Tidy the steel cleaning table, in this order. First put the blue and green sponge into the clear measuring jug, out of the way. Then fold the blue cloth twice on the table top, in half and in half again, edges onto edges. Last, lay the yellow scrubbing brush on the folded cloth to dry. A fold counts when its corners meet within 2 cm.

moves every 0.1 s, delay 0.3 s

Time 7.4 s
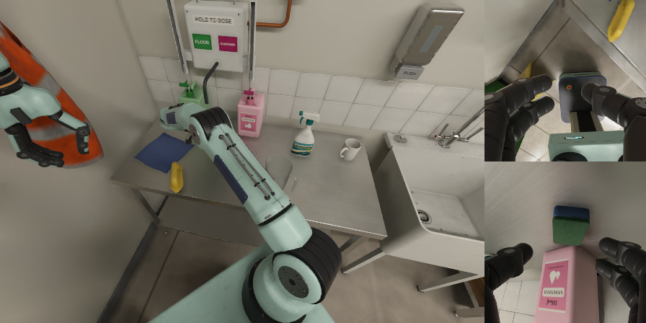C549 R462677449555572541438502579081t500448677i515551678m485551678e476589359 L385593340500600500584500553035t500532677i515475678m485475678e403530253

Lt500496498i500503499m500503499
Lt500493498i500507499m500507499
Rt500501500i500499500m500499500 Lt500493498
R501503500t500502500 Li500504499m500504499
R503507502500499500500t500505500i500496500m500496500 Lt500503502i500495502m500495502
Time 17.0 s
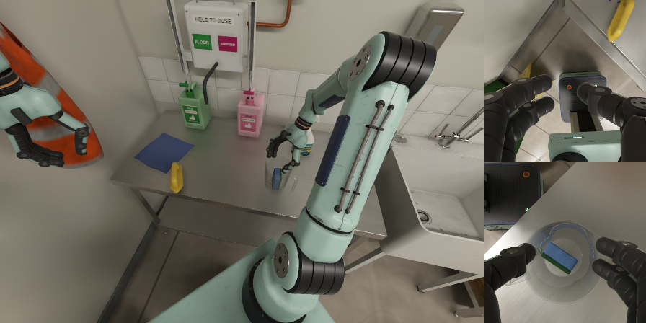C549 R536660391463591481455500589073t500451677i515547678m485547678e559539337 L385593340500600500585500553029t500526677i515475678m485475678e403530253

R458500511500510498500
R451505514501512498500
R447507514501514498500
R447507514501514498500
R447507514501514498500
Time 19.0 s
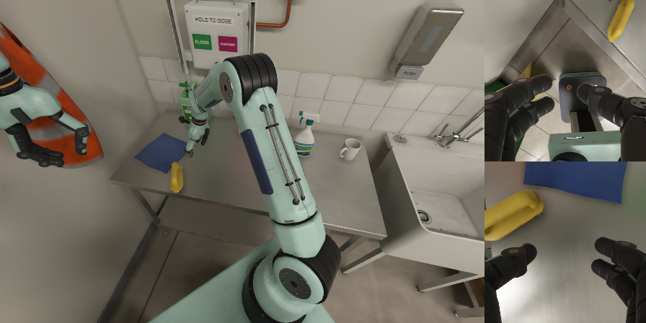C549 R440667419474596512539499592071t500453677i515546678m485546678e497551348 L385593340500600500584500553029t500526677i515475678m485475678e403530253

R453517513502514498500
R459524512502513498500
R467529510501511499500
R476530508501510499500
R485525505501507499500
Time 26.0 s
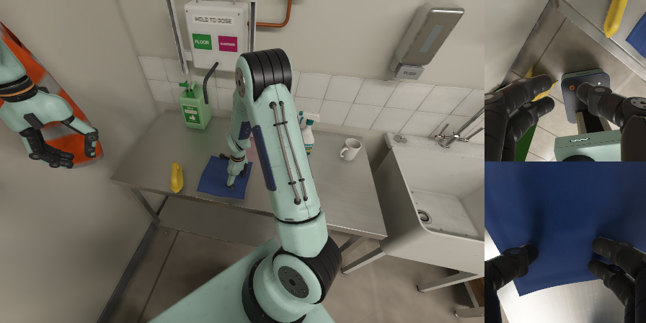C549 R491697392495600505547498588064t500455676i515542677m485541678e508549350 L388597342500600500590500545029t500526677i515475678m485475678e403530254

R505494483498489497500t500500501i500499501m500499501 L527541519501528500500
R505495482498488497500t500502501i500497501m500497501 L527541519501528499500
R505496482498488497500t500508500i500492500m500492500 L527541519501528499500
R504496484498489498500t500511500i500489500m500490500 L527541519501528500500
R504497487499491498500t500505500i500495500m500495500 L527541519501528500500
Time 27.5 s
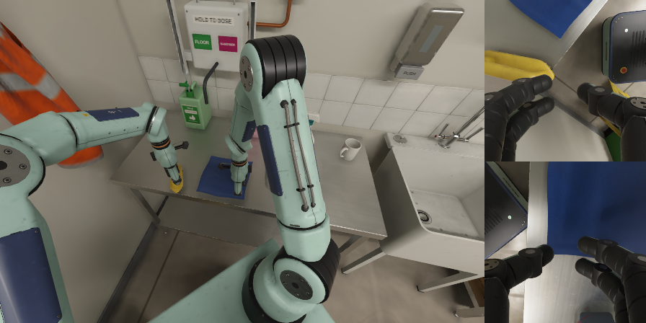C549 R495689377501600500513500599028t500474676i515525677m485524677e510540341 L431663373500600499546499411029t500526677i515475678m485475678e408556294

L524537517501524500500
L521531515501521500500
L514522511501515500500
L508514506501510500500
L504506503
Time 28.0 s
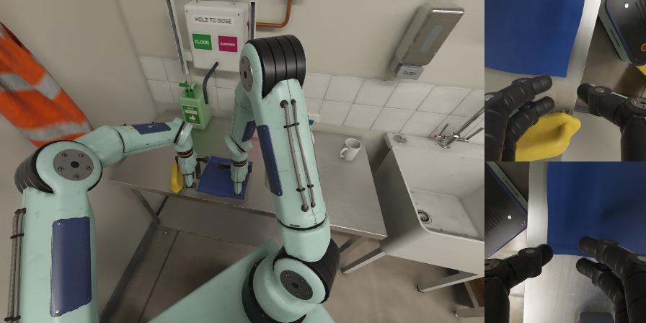C549 R495689377501600500513500599030t500473677i515525678m485525678e510540341 L445683382500600499499499400029t500526677i515475678m485475678e414573308

hold
hold
hold
R500504500 L500504500500501500500
R500510500500502500500 L502512502500503500500
R500515500500504500500 L503518504500504500500
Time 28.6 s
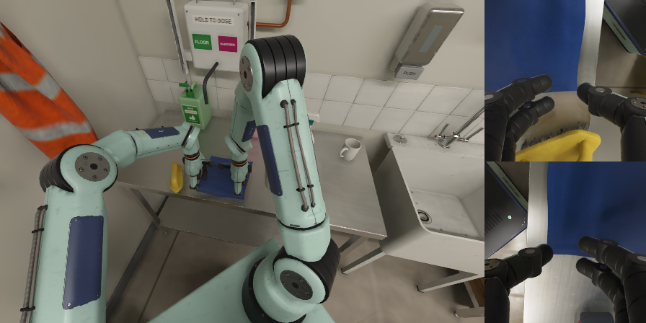C549 R495690377501600500513500599030t500473677i515525678m485525678e510541341 L448688385500600500487500401029t500526677i515475678m485475678e418579312

R499516500500504501500 L503519504500504500500
R499514500501504501500 L502517504501503499500
R500512500 L502514503501502499500
R500508500500502500500 L501510501500502500500
R500505500 L500507500
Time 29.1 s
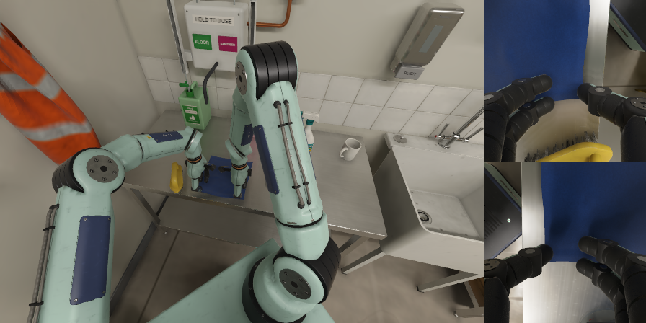C549 R495696377500600499518500598030t500473677i515525678m485525678e508544345 L449696386500600500481500402029t500526677i515475678m485475678e419583314

R500504499
L500505500
R500503500
L500504500m500499501
Li500499501
R500502500 L500503500
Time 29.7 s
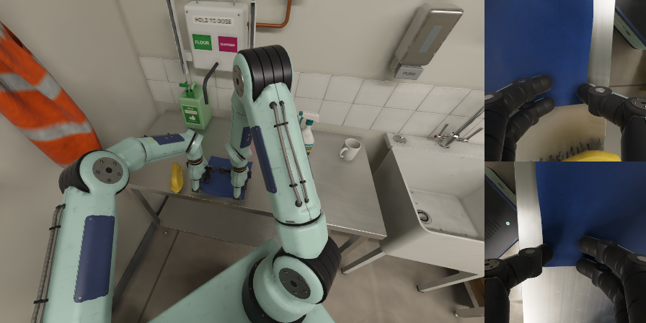C549 R495698378500600500521500598029t500474677i515525678m485525678e507546347 L450698387500600500479500402028t500526677i515475678m485476678e419586316

Rt500503500i500496500m500496500 Lt500497500i500502501m500502501
Rt500505500i500495500m500495500 Lt500495500i500504500m500504500
Ri500495500m500495500 Li500505500m500505500
R500503500t500505500i500495500m500495500 Lt500495500i500505500m500505500
Rt500504500i500495500m500495500 Lt500495500i500505500m500505500
Rt500504500i500495500 Li500504500m500504500
Rt500504500i500496500m500496500 Lt500496500i500504500m500504500
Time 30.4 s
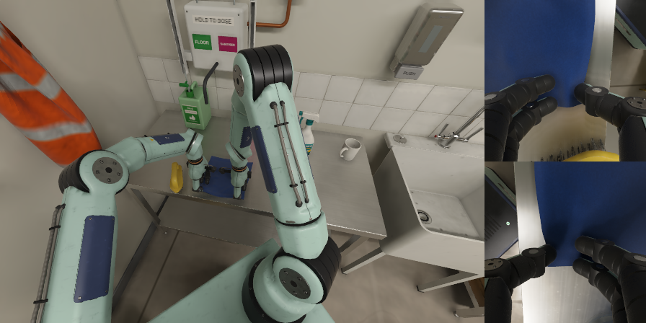C549 R495698378500600500521500598020t500478676i515520678m485520678e507546347 L450698387500600500479500402020t500522676i515479678m485480678e419586315

Rt500504500i500496500m500496500 L499504499t500496500i500504500m500504500
Rt500504501i500496501m500496501 Lt500496500i500504500m500504500
Rt500504501i500496501m500496501 Lt500496501i500504501m500504501
Rt500504500i500496500m500496500 Lt500497501i500504501m500504501
Rt500505500i500495500m500495500 Lt500496500i500504500m500504500
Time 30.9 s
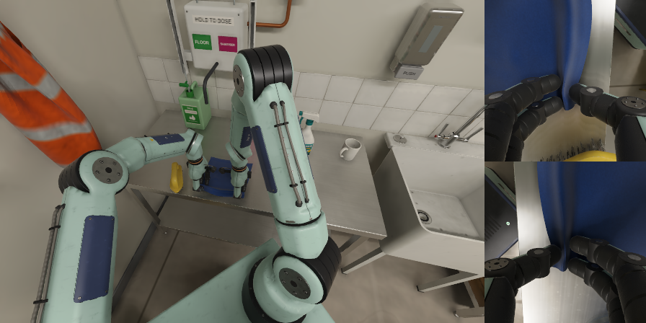C549 R495698378500600500521500598007t500485676i515514678m485514677e507546347 L450698387500600500479500402007t500515676i515486678m485486677e419586315

Rt500505500i500495500m500495500 Lt500495500i500505500m500505500
Rt500499500i500495500m500495500 L500504499t500497500i500505500m500505500
Ri500494500m500494500 Lt500500499i500505500m500505500
Rt500505498i500496498m500496498 Lt500500499i500507499m500502499
Rt500514495i500492496m500492496 L500504499t500493498i500505498m500505498
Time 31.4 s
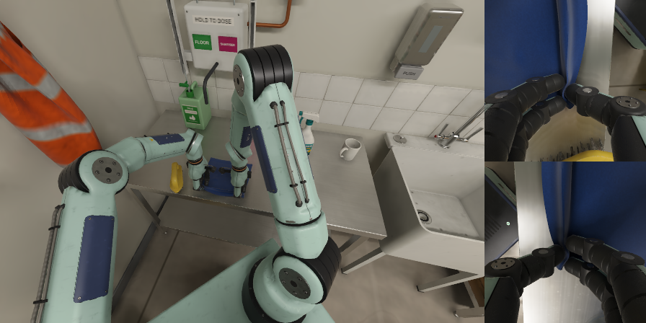C549 R495698378500600500521500598000t500489677i515510679m485510679e507546347 L450698387500600500479500402000t500511677i515490679m485490679e419586315

R500503498t500521491i500487493m500487493 Lt500485494i500509495m500509495
Rt500523489i500484492m500484492 L499504499t500478490i500514492m500515493
Lt500478489i500516492m500517492
hold
Lm500516493
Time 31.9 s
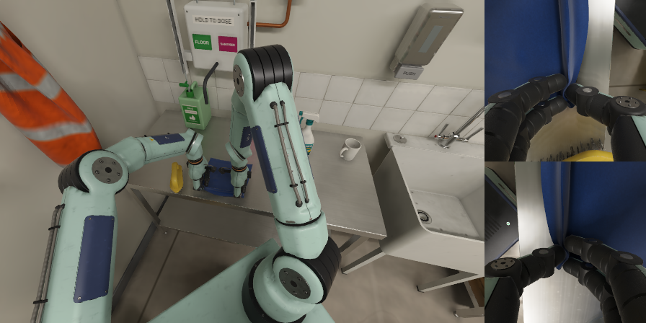C549 R495698378500600500521500598000t500489677i515508678m485508678e507546347 L450698387500600500479500402000t500511677i515492678m485492678e419586315

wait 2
R501500498500500501500 L499501498500499501500
R500497496500500502500 L499498496500499502500
R500491491501500504500 L498492491501500503500
R499485486501500505500 L497486486501500505500
R497480480501500506500 L496480481502500507500
R497479477501500507500 L496479476501500508500
R496481476502500507500 L496480475501500507500
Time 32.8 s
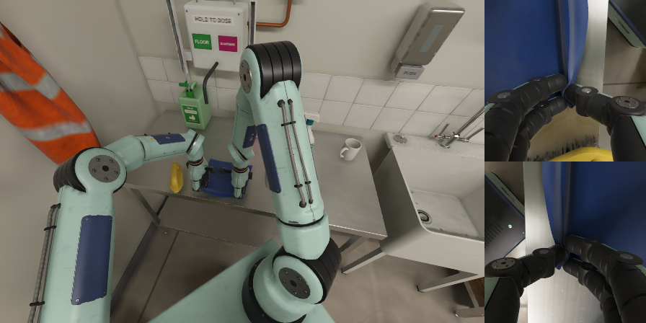C549 R494696375496600501521500598000t500490677i515508678m485508678e510544345 L449696384497600501479500402000t500511677i515492678m485492678e420583314

R497483476501500506500 L495483476501500506500
R497488481500500505500 L497488482500500505500
R498493489500500503500 L498492489
R500497495 L499497495500500502500
hold
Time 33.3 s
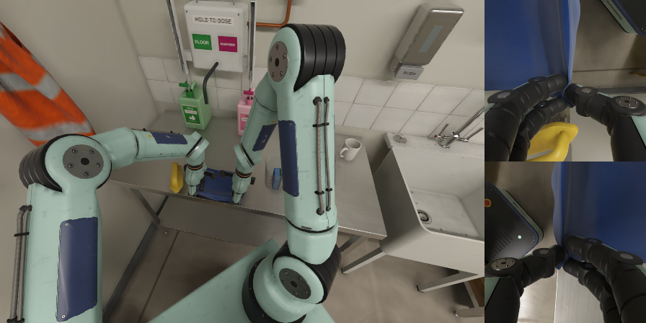C549 R492686364486599503521500598000t500490677i515508678m485508678e523535337 L447687374486599504479501402000t500511677i515492678m485492678e422567307

hold
hold
hold
hold
R500498503500500498500 L499498503499500498500
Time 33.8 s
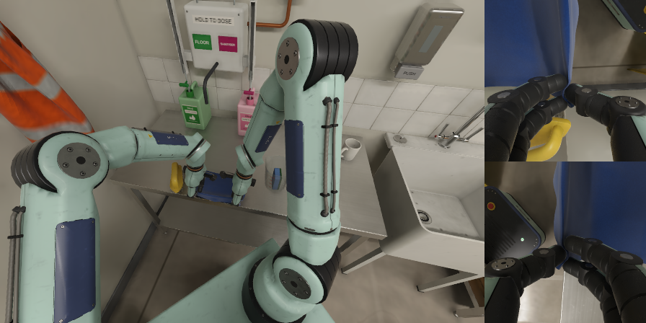C549 R492684361483599504521500598000t500490677i515508678m485508678e526533334 L447685370483598504479501402000t500511677i515492678m485492678e423564305

R500496508499500496500 L499495507499500496500
R499493514498500493500 L497493513498500493500
R499492521498500491500 L497492518497500490500
R500495527498500491500 L499495525498500490500
R502500530498500492500 L501500529498500492500
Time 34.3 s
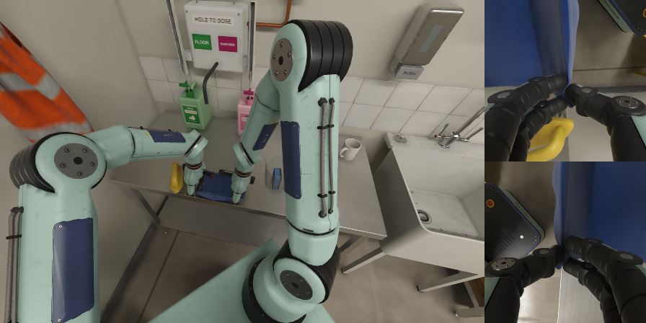C549 R492683363487599503521500598000t500490677i515508678m485508678e523533334 L447683372487599503479500402000t500511677i515492678m485492678e422565305

R505507530499500495500 L504507530
R506513529 L505513529500500498500
R506516525 L505516525
R505516522 L504517522
R504516518 L503517518
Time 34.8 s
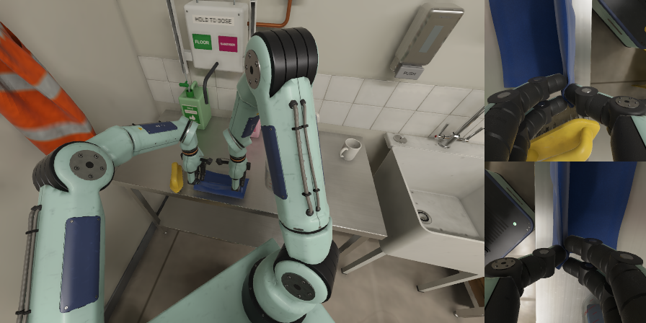C549 R493683378499600499521501598000t500490677i515508678m485508678e513536336 L448683386500600499479499402000t500511677i515492678m485492678e418575310

R503516515 L503516515
R502515511 L502514512
R502512509501500500500t500520490i500485493m500485493 L501511509
R502507505t500512493i500492495m500493495 L501507506t500488493i500508495m500508495
R501503502t500496498i500507499m500507499 L500503503t500504498i500493499m500493499
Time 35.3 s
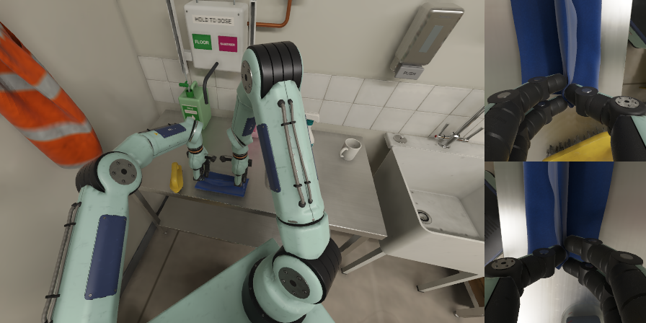C549 R495692388499600499521501598000t500490677i515508678m485508678e511544346 L450692396500600499479499402000t500511677i515492678m485492678e425589317

Rt500485500i500516500m500517500 L500501501t500515500i500483500m500483500
R500501500t500482501i500518501m500518501 Lt500517501i500482501m500482501
Rt500485501i500514501m500514501 L500500500t500515501i500485501m500485501
Rt500494500i500506500m500506500 Lt500506500i500494500m500494500
Rt500499500m500501500 Lt500501500i500499500m500499500
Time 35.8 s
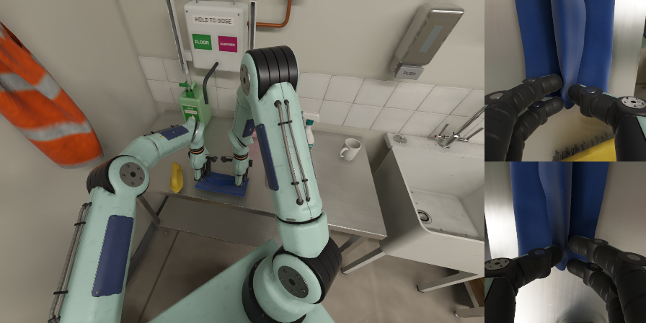C549 R496695390500600500521500598013t500482676i515517677m485517677e510547349 L450695398500600499479500402013t500518676i515483677m485483677e427594319

hold
hold
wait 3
R501500503 L501500502
R501500506 L501501505
R502501510 L502502510501500501500
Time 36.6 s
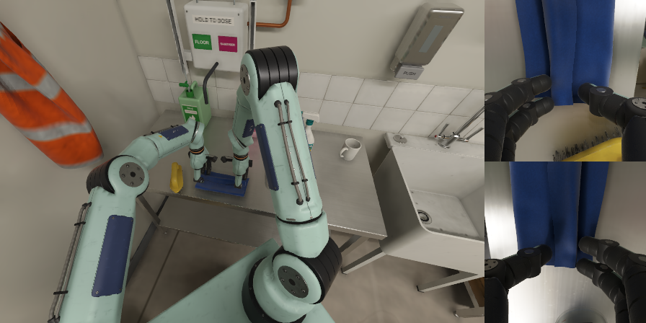C549 R496695390499600500521500598031t500472676i515526678m485526678e510548349 L450695398500600500479500402031t500527676i515474678m485474678e427594319

R503501513 L503502514
R504501518 L505500517502500502500
R504499519 L505498519503500503500
R504494517 L504494517503500503500
R503489514 L503489514502500502500
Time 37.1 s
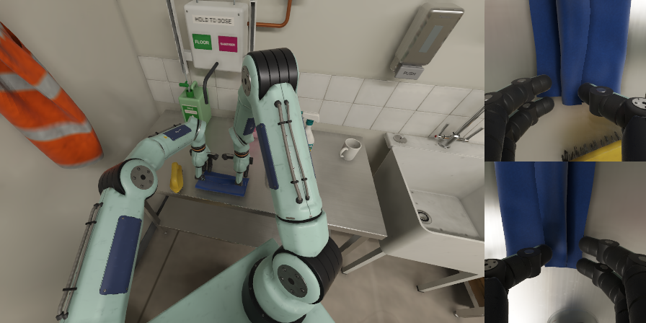C549 R497695394500600500521500598031t500472676i515526678m485526678e511549351 L451695402499600500479500402031t500527676i515474678m485474678e430598320

R502485509 L502484509
R501483504 L501483505501500501500
R500485501 L500486502
R500489501 L500490500
L500495500
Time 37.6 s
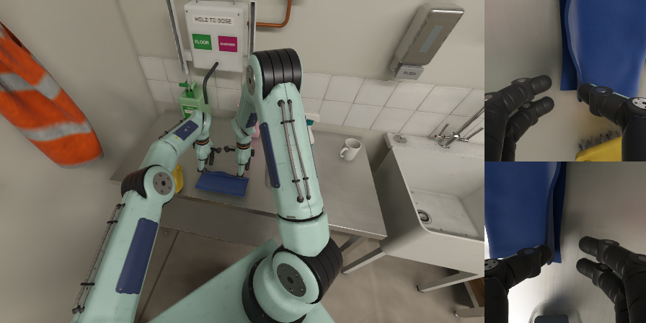C549 R498690402499600500521500598031t500472676i515526678m485526678e513549352 L453690410496600504479503402031t500527676i515474678m485474678e439605321

hold
hold
hold
R499500498500496500500 L498498495500499500500
R499500497500492500500 L497495489500497500500
R499499495500487500500 L494490482500495499500
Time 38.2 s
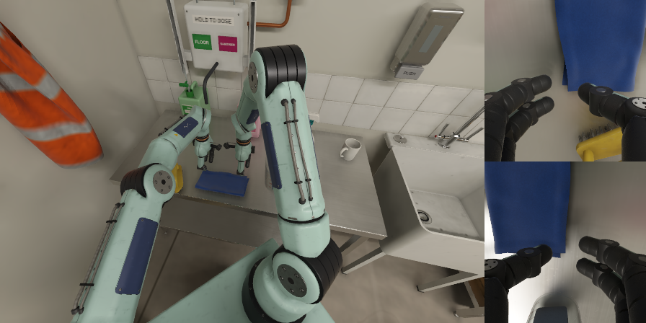C549 R499687403499600500521500598031t500472676i515526678m485526678e514547350 L453687411495600504479503402031t500527676i515474678m485474678e440603321

R499499494500483500500 L493488476500493499500e473462489
R499500493500479500500 L492486471500492499500
R499500492500476500500 L491484466499491499500
R499499491500473500500 L490482463499490499500
R499500489500469500500 L489480458499489499500
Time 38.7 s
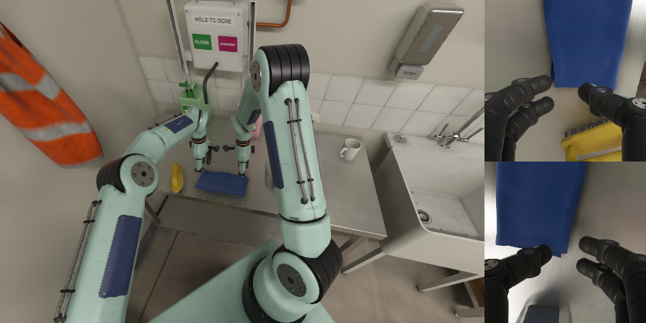C549 R498686401499600500503500600031t500472676i515526678m485526678e516546350 L451683404495600504486504401031t500527676i515474678m485474678e431590318

R498500488500466500500 L487479454499488499500
R498500489500465500500 L486477452498487499500
R498500489500465500500 L486477452498487498500
R498500489500465500500 L487478452498487498500
R498500488500465500500 L487478452498487499500
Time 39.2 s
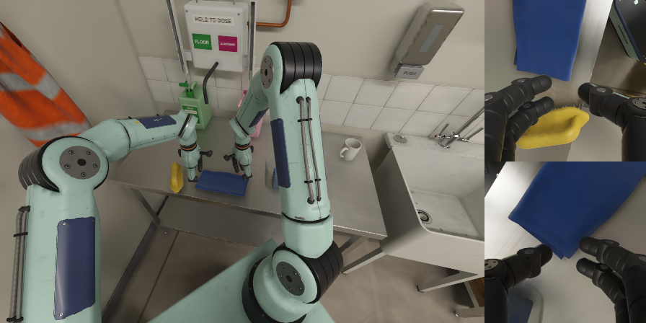C549 R497687396500600500452500588031t500472676i515526678m485526678e521545349 L445674383496600504505504400031t500527676i515474678m485474678e419567306

R498499489500468500500 L486477451498487499500e483469462
R499500490500472500500 L486477452499487499500
R499500493500479500500 L486478452498486499500
R499500496500487500500 L487478453498487499500
R500500498500494500500 L488479457498488499500
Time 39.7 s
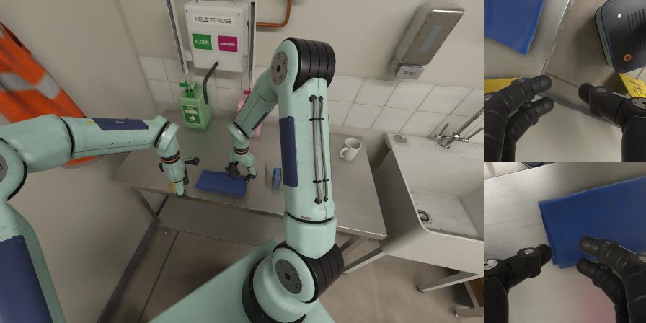C549 R496686390500600500409500542031t500472676i515526678m485526678e526544349 L438662358498600502529503404031t500527676i515474678m485474678e409547286

L489481462499490499500
L492486472499492499500
R500500500500500500500 L495491482498495499500
L498496492
L499499498499499500500
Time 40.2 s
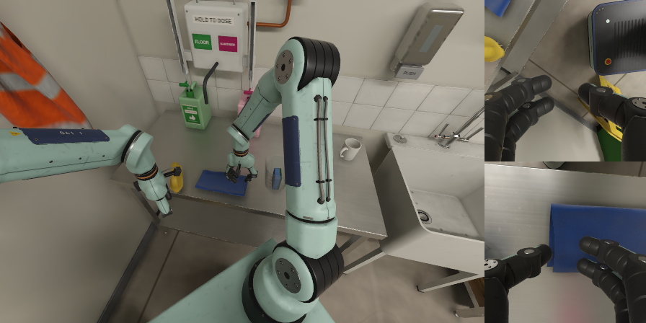C549 R496687388500600500402500521031t500472676i515526678m485526678e528544349 L432651334499600502549502413031t500527676i515474678m485474678e404533263

hold
R500499500
hold
R499503501
R497511501
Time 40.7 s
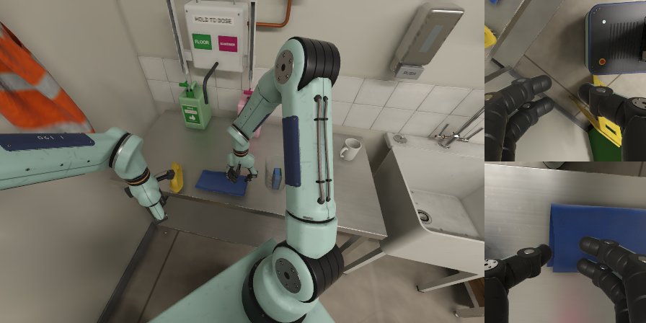C549 R496687388500600500402500521031t500472676i515526678m485526678e528544349 L430648329500600500554500416031t500527676i515474678m485474678e404531259

R496518502500499500500
R495520502
R496518502500499500500
R497515501
R498512501
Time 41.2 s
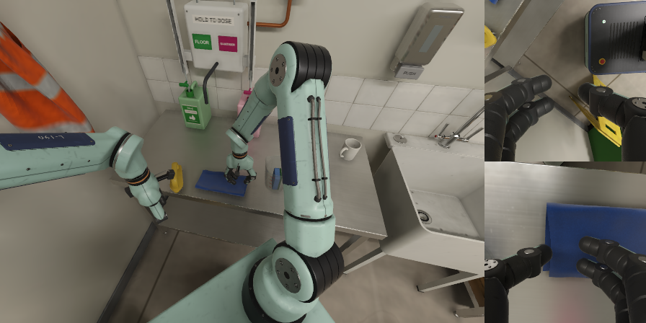C549 R495692388500600500402500520031t500472676i515526678m485526678e526546351 L430649329500600500554500416031t500527676i515474678m485474678e404531259

R499507501
R499504500
hold
Rt500503499i500499500m500499500
Rt500504499i500498500m500498500
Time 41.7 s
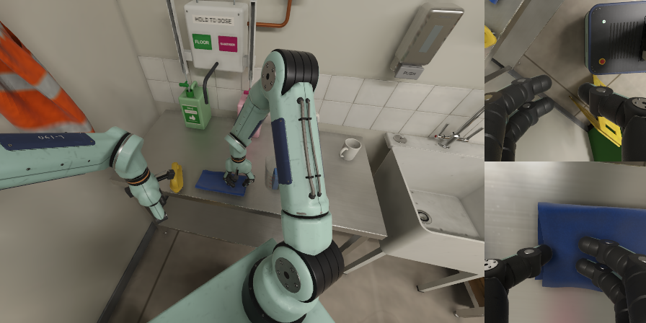C549 R493698389500600500402500519030t500472676i515525677m485525677e522551356 L430648329500600500554500416031t500527676i515474678m485474678e404531259

Rt500504499
R501503500
Rt500505499i500496500m500496500
Rt500512497i500491498m500491498
R501503499t500517494i500487496m500487496
Rt500515494i500488496m500487496
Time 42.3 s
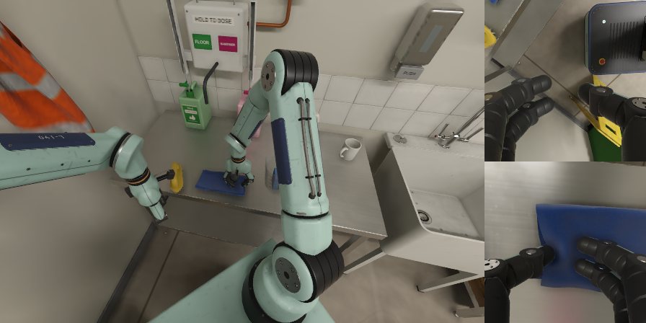C549 R493698389500600500402500519024t500476675i515523677m485523677e522551356 L430649329500600500554500416031t500527676i515474678m485474678e404531259

R501502499t500511496i500490498m500490498
R501502500t500509497m500492498
Ri500492498m500492498
R501503499t500511496i500492498m500491498
Ri500492498
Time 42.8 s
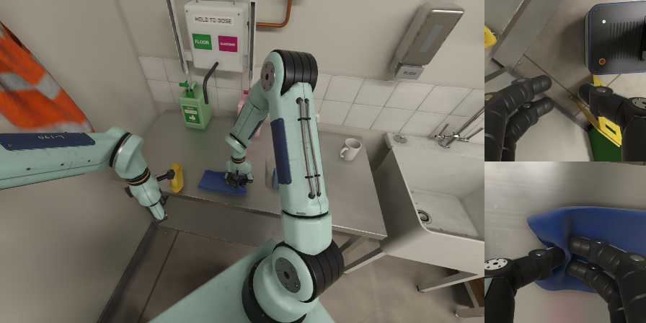C549 R493698389500600500402500519001t500489672i515512674m485512675e522551356 L430648329500600500554500416031t500527676i515474678m485474678e404531259

Ri500491497m500491497
Rt500512495m500490497
Ri500490497
hold
Rt500513494
Rm500490496
R500500500500500500500
R500499500
R499498500
R497491500499500499500i500490496
R495482501
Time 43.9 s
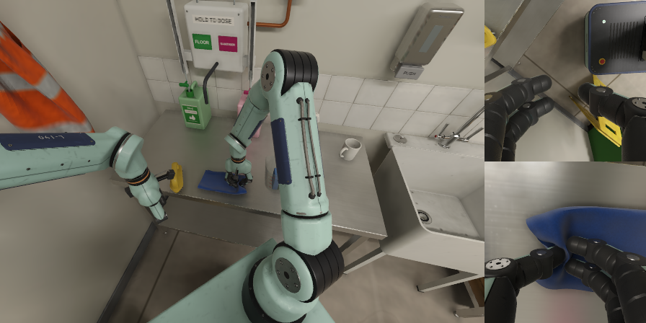C549 R493698389500600500402500519000t500489674i515511676m485511676e522551356 L430649329500600500554500416031t500527676i515474678m485474678e404531259

R491476501m500490496
R486474502500499498500
R481476503499499496500
R478477505498500495500 L500500500
R478481504498500494500
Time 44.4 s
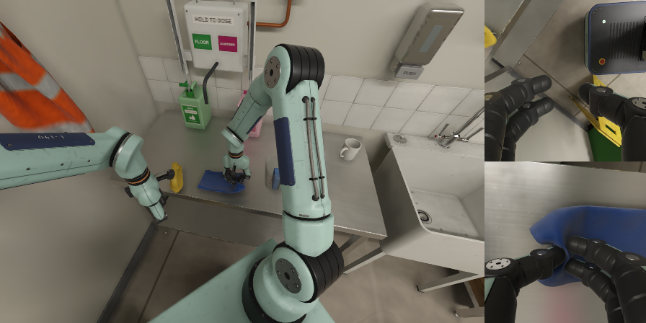C549 R490690390500600500402501519000t500489674i515510676m485510676e523548352 L430648329500600500554500416031t500527676i515474678m485474678e404531259

R480484504499500494500t500514494m500490496
R485489503
R490493502500500498500
R496496501i500489496m500489496
R498498500500500499500
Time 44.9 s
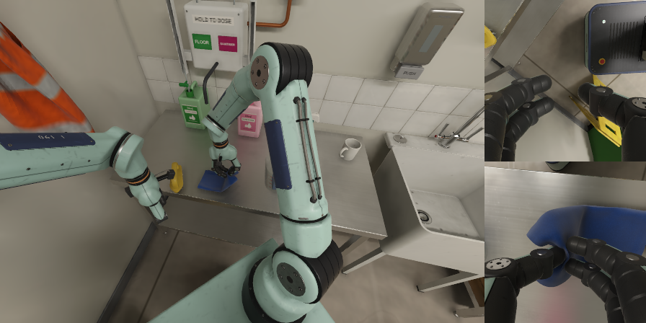C549 R481680391509600498402509518000t500489674i515510676m485510676e516546349 L430648329500600500554500416031t500527676i515474678m485474678e404531259

Rt500514493
Rt500515493m500488495
hold
hold
hold
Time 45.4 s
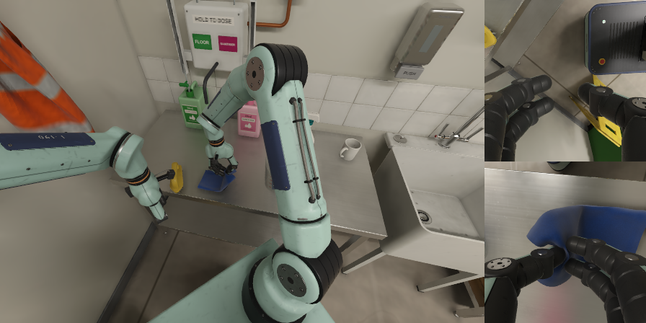C549 R478678392511599498402512518000t500489674i515510676m485510676e514546348 L430648329500600500554500416031t500527676i515474678m485474678e404531259

hold
R497502501499500498500
R492504502499500496500
R484508503499499493500
R479511504498499490500
R476515504498499488500
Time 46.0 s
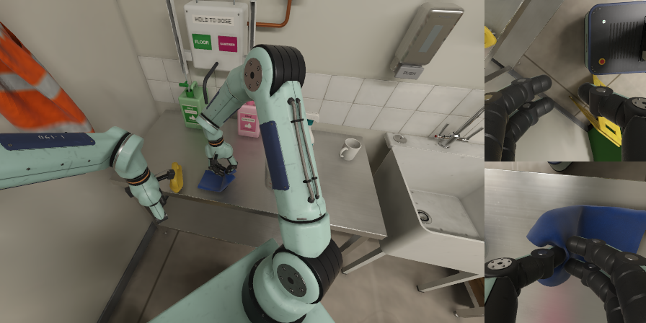C549 R477679392513599497403513518000t500489674i515510676m485510676e512546349 L430648329500600500554500416031t500527676i515474678m485474678e404531259

R475517504498499488500
R478518504499500489500
R481517503499500491500
R485516502499499493500
R487515502500500495500m500489496
